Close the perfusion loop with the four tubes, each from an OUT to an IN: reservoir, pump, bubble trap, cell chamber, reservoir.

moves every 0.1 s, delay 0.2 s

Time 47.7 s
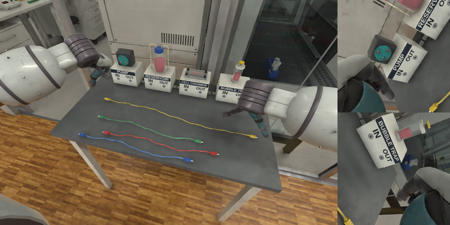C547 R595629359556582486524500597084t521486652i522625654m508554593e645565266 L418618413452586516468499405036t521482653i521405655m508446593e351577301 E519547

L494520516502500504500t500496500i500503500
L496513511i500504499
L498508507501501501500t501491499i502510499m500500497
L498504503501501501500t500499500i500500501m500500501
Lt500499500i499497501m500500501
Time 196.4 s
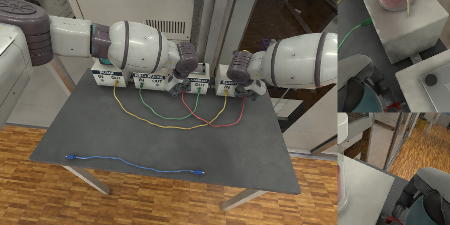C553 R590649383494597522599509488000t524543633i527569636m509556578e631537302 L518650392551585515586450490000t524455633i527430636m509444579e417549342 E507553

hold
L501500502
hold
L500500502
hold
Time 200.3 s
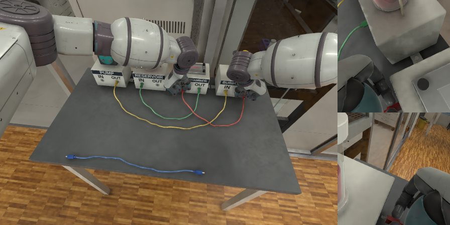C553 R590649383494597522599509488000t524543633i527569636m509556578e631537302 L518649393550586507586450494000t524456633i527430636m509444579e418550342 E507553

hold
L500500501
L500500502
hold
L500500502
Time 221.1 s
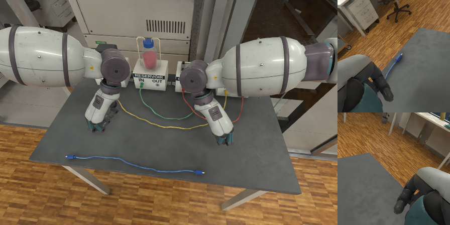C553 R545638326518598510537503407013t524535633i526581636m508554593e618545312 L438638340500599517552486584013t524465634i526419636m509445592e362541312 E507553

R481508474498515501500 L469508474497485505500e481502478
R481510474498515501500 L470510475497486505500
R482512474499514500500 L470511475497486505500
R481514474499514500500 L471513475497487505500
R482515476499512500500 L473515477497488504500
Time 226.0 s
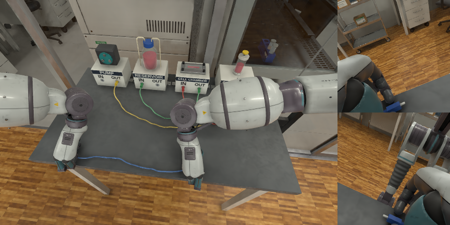C553 R526658297521598497488500401008t524539633i527579635m508554593e614564312 L406658312479598501507500600007t524462633i526424636m509445592e344549289 E507553

Rt500502500i500495500 L500501500t500497500i501506500
Rt500503500i501495500 Lt500496500i500503500
R500501500i501495500 Lt500499499i500501498
Rt500499500i500499499 Lt500497498i500503497m500500497
Rt500501499i500498498m500500498 Li501503498m500501496
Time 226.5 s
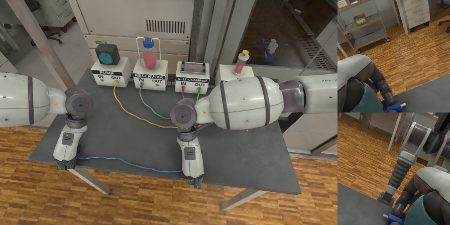C553 R526658297521598497488500401002t524541633i527573636m508554593e614564312 L406658312479598501507500600002t524460633i527430636m509445592e344549289 E507553

Rt500502499m500499496 Li501504499
Rt500503499i500497499 Lm500500496
Rm500500496 Lm500500496
Rm501500496 Lm500500496
Rm501500496 Lt501497499m500500496
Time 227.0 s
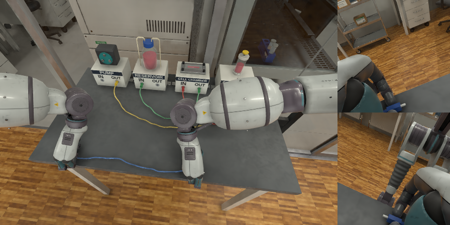C553 R526659297521598497488500401001t524541632i527572635m508554589e614564311 L406658312479598501507500600001t524460632i528430635m509446588e344549289 E507553

Rm500500496
R500501500m500500496 L500501500m500499497
hold
Rt500503500m500501498
hold
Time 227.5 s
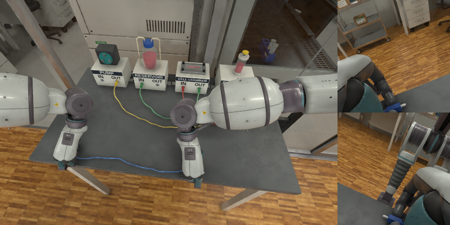C553 R526659297521598497488500401001t524541632i527572635m509554583e614564312 L406658312479598501507500600001t524460633i528430635m509445582e344549289 E507553

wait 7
R500501500
hold
hold
R500500500
Rm500500502 Lm500500502
R500500500i501497499m500500504 L500500501m500501504
R500499500t501503499 L500499501
R499498500m500500503 L500498501m500500503
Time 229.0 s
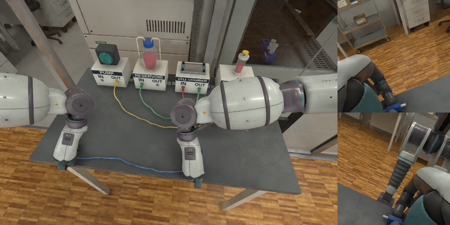C553 R526658297521598497488500401001t524542633i527572635m509555581e614564312 L406658312479598501507500600002t524460632i528430635m509445581e344549289 E507553

R499496500i500496499 L501497500t501496499i500504498
R499495500 L501496499
R499495500 L501494499
R499494500 L501493499t500496499m500500501
R498493501t500504498m500500501 L502493499i501504498m500501500
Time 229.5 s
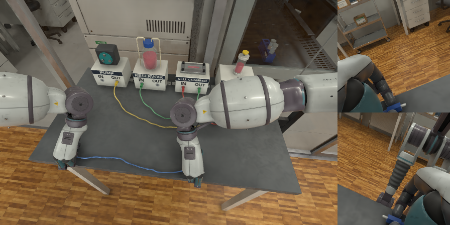C553 R526657297521598497488500401001t525542633i527571636m509555586e615564312 L406657312479598501507500600000t525459633i527431635m509445586e344549289 E507553

R498493501t500504499i501496498 L502493499m500500497
R498494500t500505499m500500497 L502493499t500496499i501505498
R498495500 L501494500m500500496
R499496500m500500496 L501496500m500500496
Rm500500496
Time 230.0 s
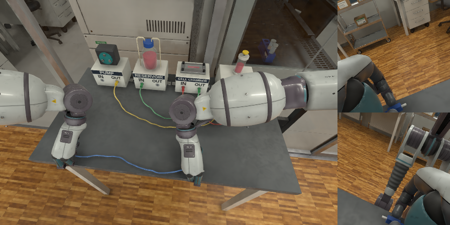C553 R525654298521598497488500401000t525543633i527570636m509555586e614562312 L407654312479598501507500600000t525458633i528431635m509445584e343548288 E507553

R500499501
Lt500495498m500499499
Rt500504498m500501498
hold
R499500500 L500500501
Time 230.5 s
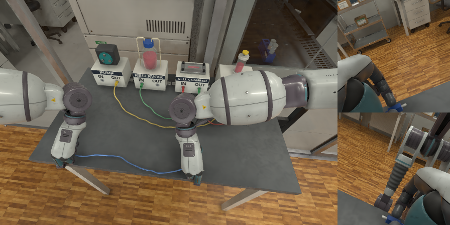C553 R525653298521598497488500401000t525543633i527570636m509555580e614561312 L407653312479598501507500600000t525459633i528432636m509445580e343547288 E507553

R498499501500499500500 L500499502500501499500
R497498504500498500500 L499498503501502499500
R495498507500497500500 L499497505501503499500
R493497510500495500500 L499497508501505499500
R490496512500493500500 L499496511501507498500
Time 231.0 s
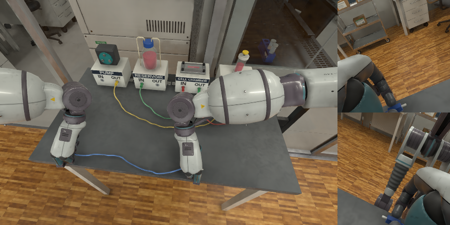C553 R524652299521598498490500400000t525543633i527570636m509556579e613561313 L407652313480598502509499600000t525458633i527431636m509444579e343547288 E507553

R489495515500492500500 L499495513502508498500
R488495517500491500500 L498494515503509498500
R488495518501490500500 L498495515503510497500
R488495518501490500500 L499495515502510497500
R488496517501490500500 L499495515502510498500
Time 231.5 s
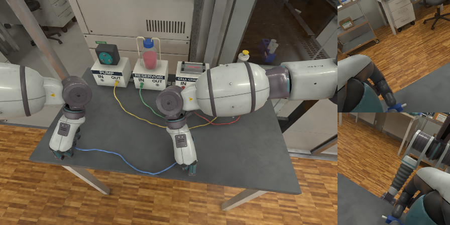C553 R519650306520598500503499400000t525543633i527570636m509556579e606560318 L407650319484598508522496597000t525458633i527431636m509444579e343546288 E507553

R488496517501490500500 L499495515503510498500e501494502
R488496517501490500500 L499496515503510497500
R489496517501490500500 L499496514503510497500
R490497515500490500500 L498496514503510497500
R490497516501490500500 L498496514503510497500
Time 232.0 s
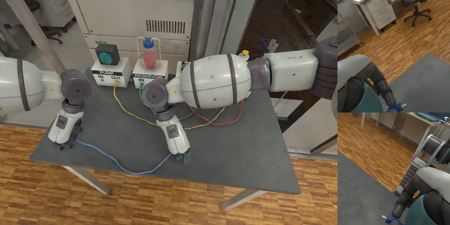C553 R513648315520598505521501402000t525543633i527570636m509556579e595558323 L407648327491599514538490592000t525458633i527431636m509444579e344544289 E507553

R490497516501490500500 L499497514503510498500
R490498516501490500500 L499498514503510498500
R491498515500491500500 L499497514503510497500
R491497515501491500500 L499497514502510497500
R491497515501490500500 L499498514502510497500
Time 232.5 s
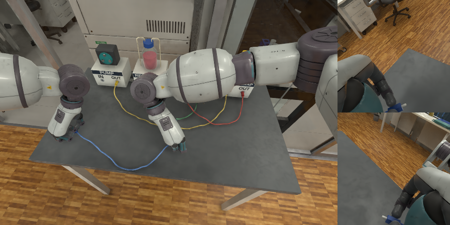C553 R508646324518598508538501407000t525543633i527570636m509556579e586556326 L406646335499598519553484583000t525458633i527431636m509444579e343543288 E507553

R491498515501490500500 L499498514503510497500
R491498515501490500500 L499498513503510497500
R491498515501490500500 L499498513503510498500
R492498515501490500500 L499499514503510498500
R493499515500490500500 L499499514503510497500e498496497
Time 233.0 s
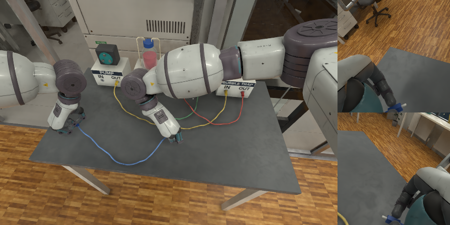C553 R504645331516598512551501414000t525543633i527570636m509556579e578554329 L406645341507597522565479573000t525458633i527431636m509444579e342543287 E507553

R493499514500490500500 L499499513503510497500
R493500515501490500500e487492503 L499499513503510497500m500500499
R492500514501490501500 L499500513503510497500
R492499515501490501500 L499499514503510497500
R493499515501490500500 L499499514503510497500
